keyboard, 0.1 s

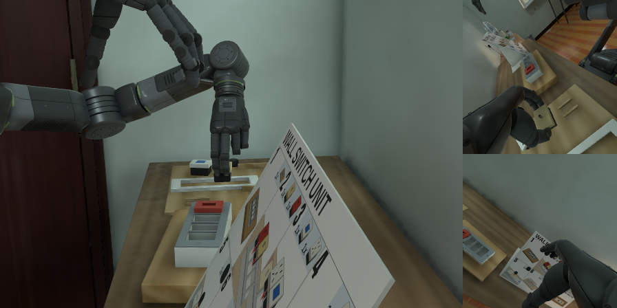R -105 89 682, 0 100 0, 100 0 5, 96, tips 15 -12 123, 21 106 124, 4 106 125, -13 107 122, -28 104 102. L -27 338 1179, 0 100 0, 5 0 100, 42, tips 15 -17 124, 24 -74 126, 6 -74 125, -10 -40 59, -21 -40 54. Base. Camera 422, -1 26 97, 100 3 0

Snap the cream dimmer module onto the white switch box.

L> x15
